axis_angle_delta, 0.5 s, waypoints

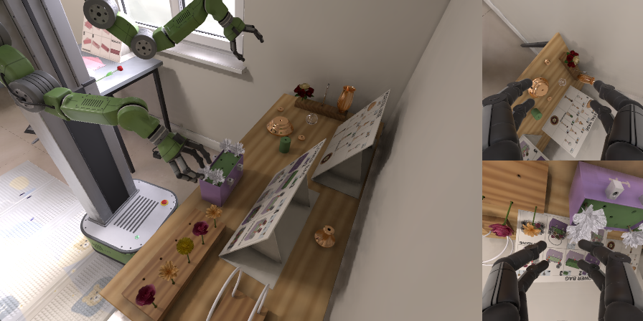R 592 -91 950, 71 10 -69, -16 99 -1, 48, tips 18 -32 146, 18 32 147, -18 32 146, -18 -32 146. L 510 538 1095, 53 41 -74, 58 46 67, 95, tips 18 56 147, 18 -55 147, -18 -55 147, -18 55 147. Base. Camera 909 -557 1535, -26 66 -70, 92 38 2

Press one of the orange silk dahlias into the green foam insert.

right position: 2.9 -18.7 -0.8; rotation: 0.03 0.05 -1.00 11.4; thumb: 0.0 0.0 0.0; index: 0.0 0.0 0.0; middle: 0.0 0.0 0.0; ring: 0.0 0.0 0.0
left position: 0.0 0.0 0.0; rotation: 0.96 0.23 0.16 0.1; gripper: 9.5; thumb: 0.0 0.0 0.0; index: 0.0 -0.1 0.0; middle: 0.0 0.0 0.0; ring: 0.0 0.0 0.0
base: 0.0 0.0 0.0
